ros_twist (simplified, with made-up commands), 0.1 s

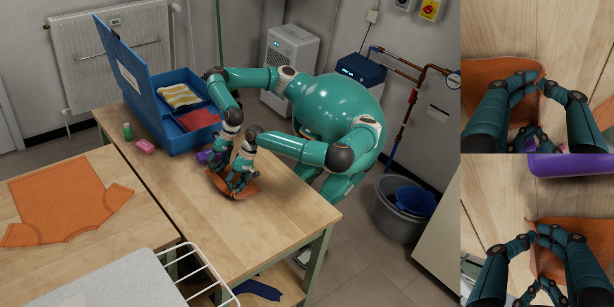R 592 -47 843, 36 1 -93, -93 0 -36, 0, tips 0 -8 143, 12 7 145, -12 7 144. L 592 82 844, 36 2 -93, 93 -1 36, 0, tips 0 6 142, 12 -6 144, -12 -7 144. Base. Camera 1243 947 1925, -45 -62 -64, -83 56 4

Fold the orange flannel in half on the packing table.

right_twist: {linear: {x: 0.028, y: -0.002, z: -0.025}, angular: {x: 0.00, y: 0.00, z: 0.00}}
right_gripper: {position: 0.000}
right_thumb: {thumb_x: 0.000, thumb_y: 0.000, thumb_z: 0.000}
right_index: {index_x: 0.000, index_y: 0.000, index_z: 0.000}
right_middle: {middle_x: 0.000, middle_y: 0.000, middle_z: 0.000}
left_twist: {linear: {x: 0.020, y: 0.003, z: -0.029}, angular: {x: -0.03, y: -0.02, z: 0.04}}
left_gripper: {position: 0.000}
left_thumb: {thumb_x: 0.000, thumb_y: 0.000, thumb_z: 0.000}
left_index: {index_x: 0.000, index_y: 0.000, index_z: 0.000}
left_middle: {middle_x: 0.000, middle_y: 0.000, middle_z: 0.000}
cmd_vel: {linear: {x: 0.000, y: 0.000}, angular: {z: 0.00}}
